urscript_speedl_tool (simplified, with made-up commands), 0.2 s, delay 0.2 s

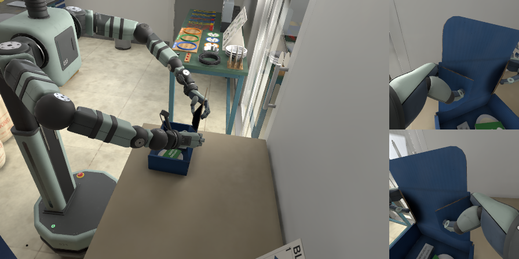R 50 629 753, 14 55 83, 99 0 -16, 25, tips 12 22 103, 17 58 105, 3 61 105, -10 57 102. L 72 630 887, -13 55 -83, -99 0 16, 21, tips 13 -24 103, 18 -57 104, 3 -59 104, -10 -57 102. Base. Camera 1628, 6 62 78, 100 -9 0

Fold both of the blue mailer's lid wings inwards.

right: speedl(in_tool([0.000, 0.000, 0.000, 0.00, 0.00, 0.00]), a=5)
right: rq_move(252)
right: set_thumb([-0.003, 0.005, 0.000])
right: set_index([0.000, -0.007, 0.000])
right: set_middle([0.000, -0.009, 0.000])
right: set_ring([0.000, -0.013, 0.000])
left: speedl(in_tool([0.000, 0.000, 0.000, 0.00, 0.00, 0.00]), a=5)
left: rq_move(255)
left: set_thumb([0.000, 0.020, 0.007])
left: set_index([0.000, -0.011, 0.002])
left: set_middle([0.000, 0.000, 0.000])
left: set_ring([0.000, 0.000, 0.000])
set_base([0.000, 0.000, 0.00])
